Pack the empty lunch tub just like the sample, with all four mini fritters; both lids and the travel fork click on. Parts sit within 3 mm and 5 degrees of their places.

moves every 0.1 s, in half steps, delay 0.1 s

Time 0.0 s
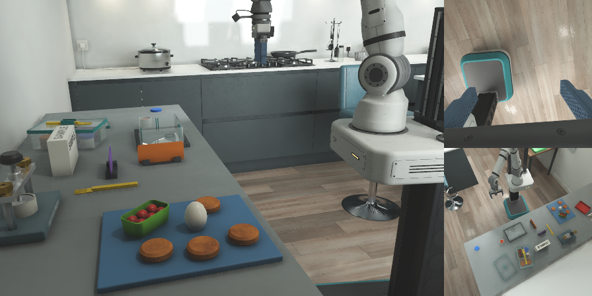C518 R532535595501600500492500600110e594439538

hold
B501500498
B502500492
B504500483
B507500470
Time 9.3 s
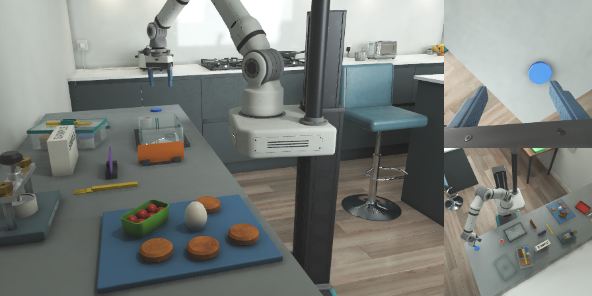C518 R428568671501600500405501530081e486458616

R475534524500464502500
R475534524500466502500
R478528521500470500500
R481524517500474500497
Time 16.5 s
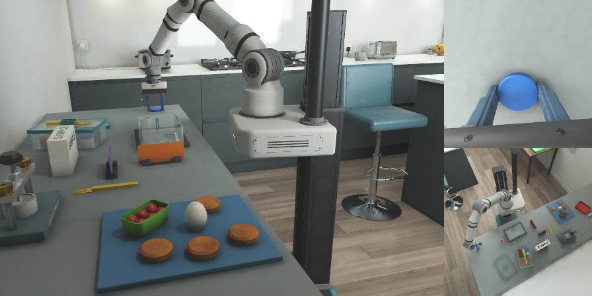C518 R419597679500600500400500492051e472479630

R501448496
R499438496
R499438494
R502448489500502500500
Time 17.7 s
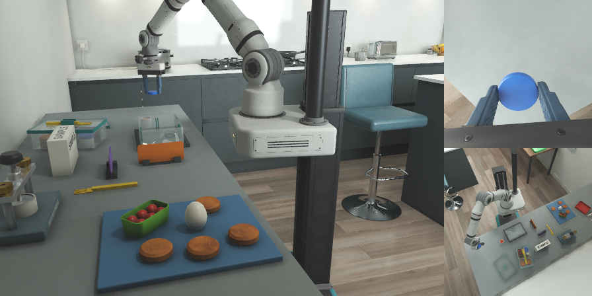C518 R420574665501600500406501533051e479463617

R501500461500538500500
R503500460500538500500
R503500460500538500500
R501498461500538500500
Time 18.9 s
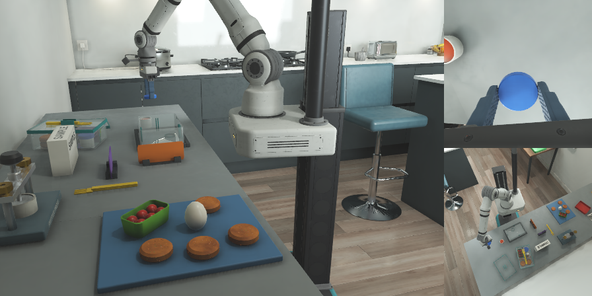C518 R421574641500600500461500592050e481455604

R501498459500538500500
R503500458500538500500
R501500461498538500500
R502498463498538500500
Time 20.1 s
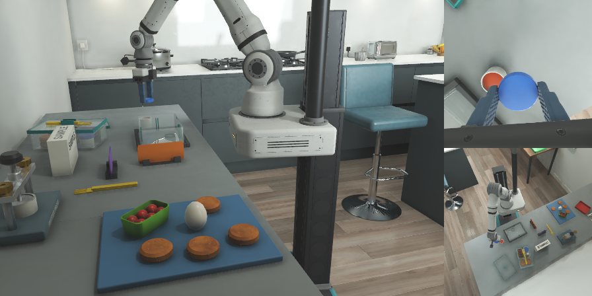C518 R422574620500600500529500596050e484451594

hold
hold
R499504496502504500500
R500508490502506500500
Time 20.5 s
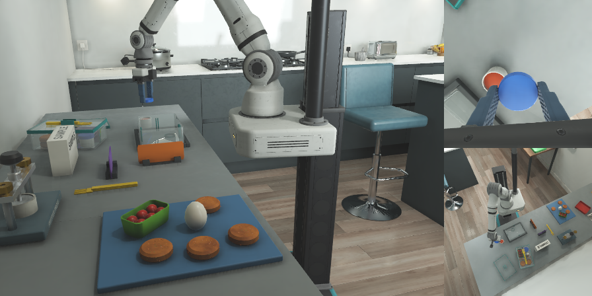C518 R422574620500600499530501596050e484451594

R499512480502510501500
R498514474501514504500
R499518467501518504500
R498524464501522504500
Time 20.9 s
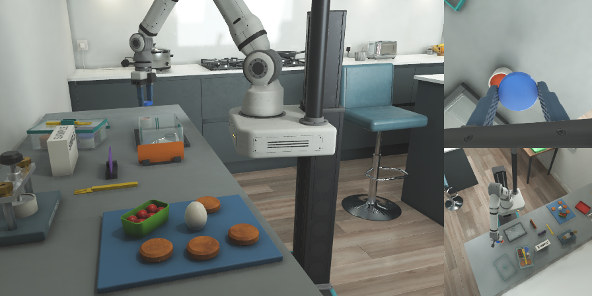C518 R421576616498600501538500593050e483451592

R498530464503520503500
R500530471503518503500
R500528484
R501526494
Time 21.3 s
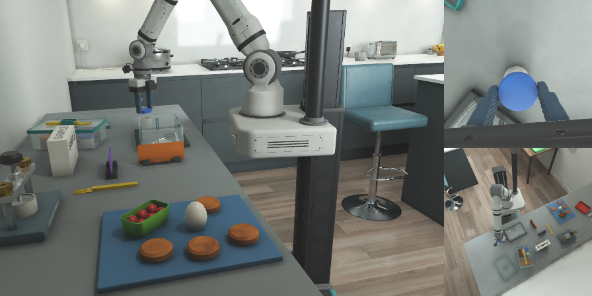C518 R421582609497600503550499587050e480452589

R500524498
R500518500
R500508500
hold
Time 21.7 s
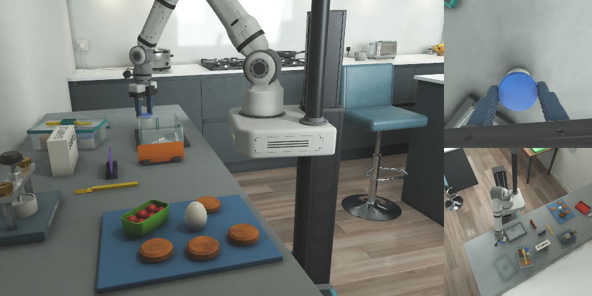C518 R421587609496600503550499586050e477454590

hold
hold
hold
R500502500
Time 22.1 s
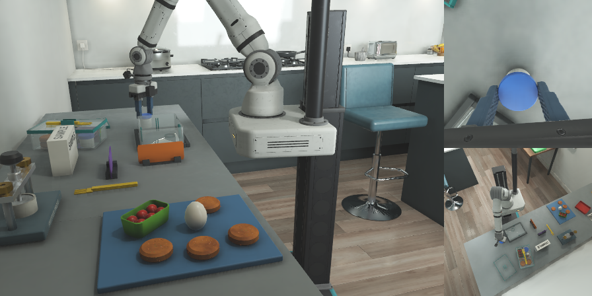C518 R421587609496600503550499587050e477454590

R502504500
R502504500
R502504500
hold
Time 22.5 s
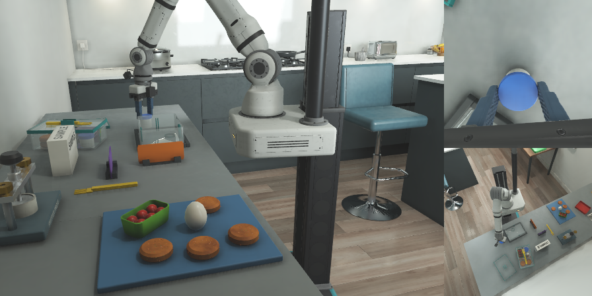C518 R421588609496600503550499587050e477454590

R500502502
R500502502
R500504500
hold
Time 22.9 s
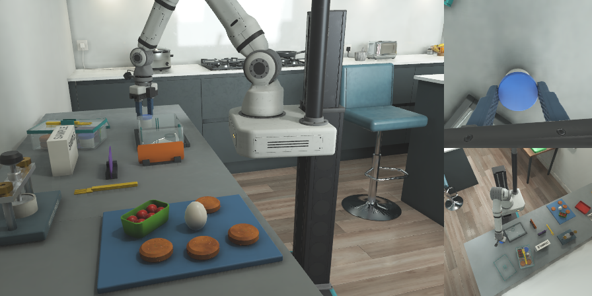C518 R421588609496600503550499587050e476455590

R500502500
R500502500
R500504500
hold
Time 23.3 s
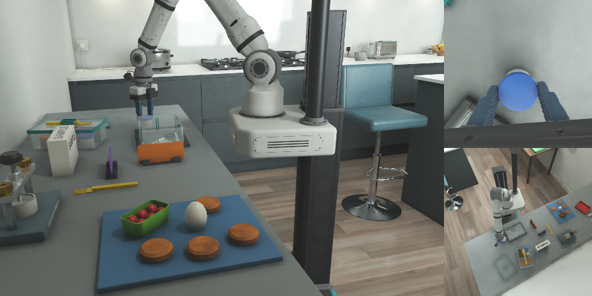C518 R421589609497600503550499587050e476455591

R500502500
R500504500
hold
R502506500
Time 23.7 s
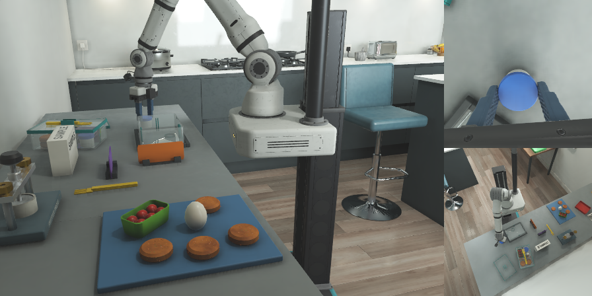C518 R421589609496600503550499587050e475455591

R500508500
R500500500
hold
hold
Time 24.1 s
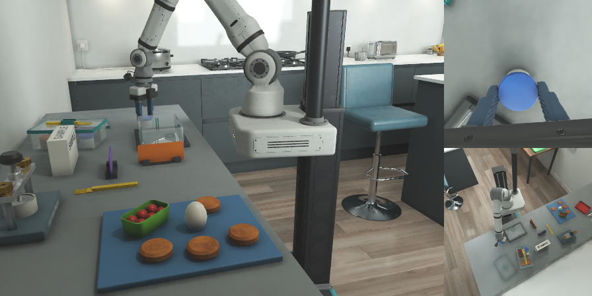C518 R421589609496600503550499587050e476455591

hold
hold
hold
R500500500500500500490
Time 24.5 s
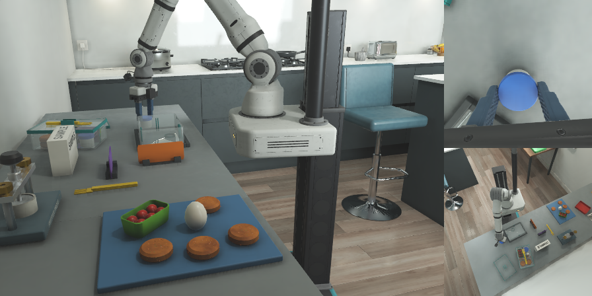C518 R421589609496600503550499587050e476455591

R500502500
hold
R500504500
hold
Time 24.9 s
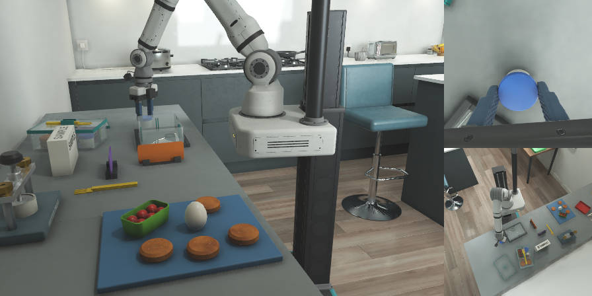C518 R421589609496600503550499587050e476455591

R500506500
R500508500
hold
R502510500
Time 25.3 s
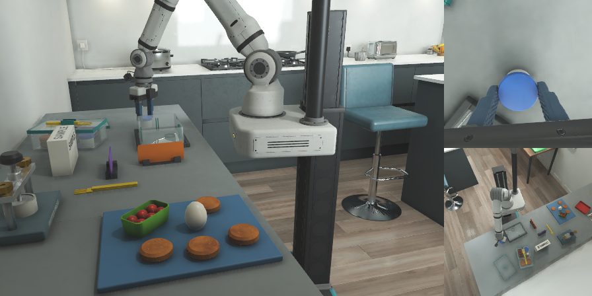C518 R421589609496600503550500587050e475455591

hold
R500510500
R500510500
R500512500
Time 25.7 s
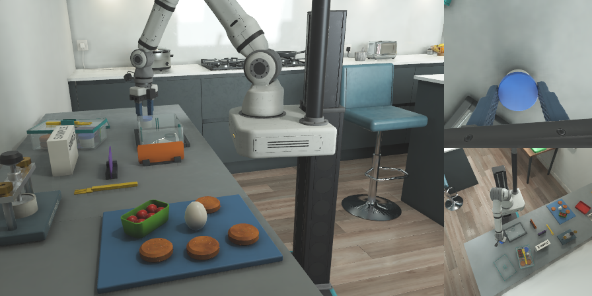C518 R421589609496600503550500587050e475455591

R502514500
hold
R502516500
R502518500
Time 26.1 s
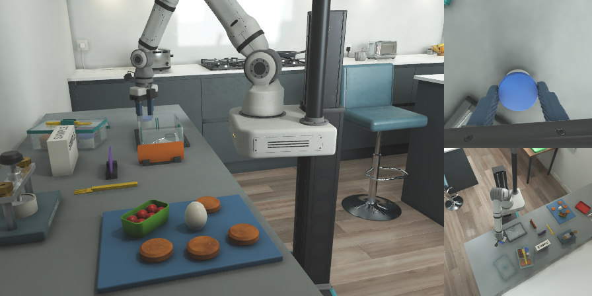C518 R421589609496600503550500587050e475455591

hold
R502520500
R502522500
R498500500500500500500
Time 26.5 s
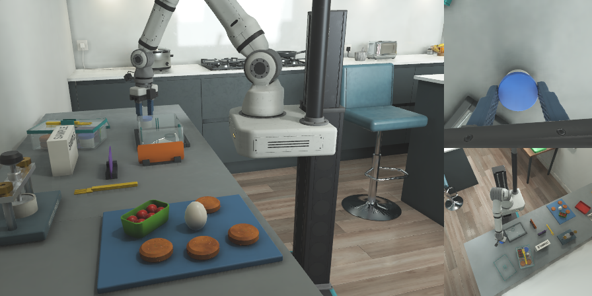C518 R421590609496600503550500587050e475455591

R500500500
hold
hold
hold
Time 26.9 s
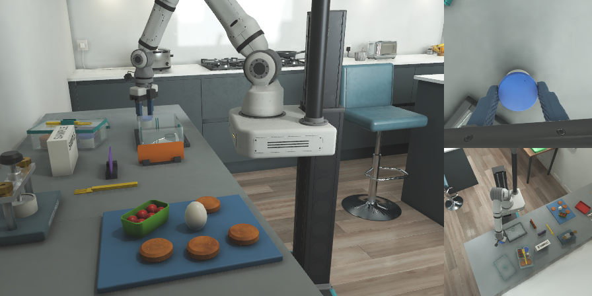C518 R421589609495600503550500587050e476455591

hold
hold
R500498500
R500494500
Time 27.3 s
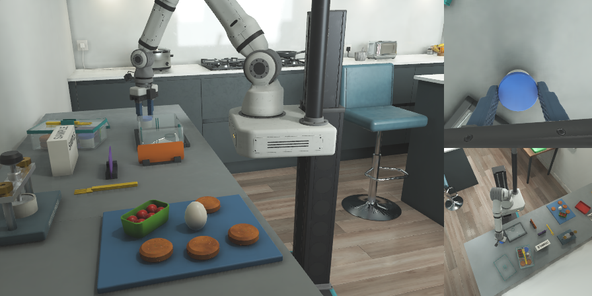C518 R421589609496600503550500587050e476455591

R500492500
R500492500
R500492500
R500494500
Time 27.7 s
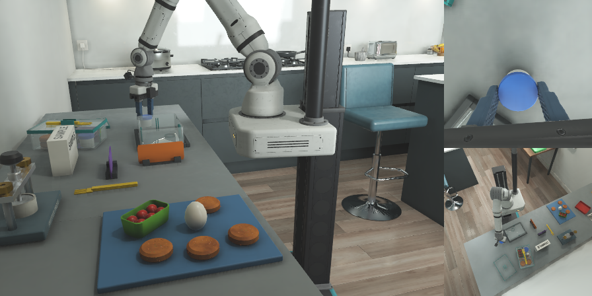C518 R421588609496600503550500587050e476454590

R500496500
hold
R500498502
hold
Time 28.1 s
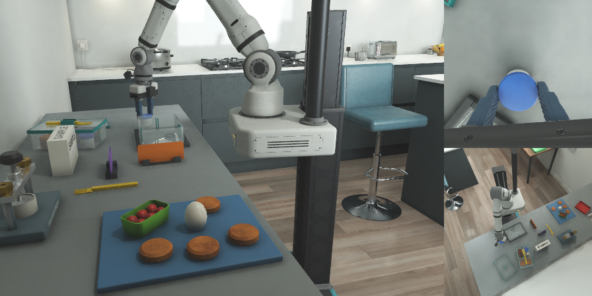C518 R421587609496600503550500587050e477454590

hold
hold
R500490498
R500480500
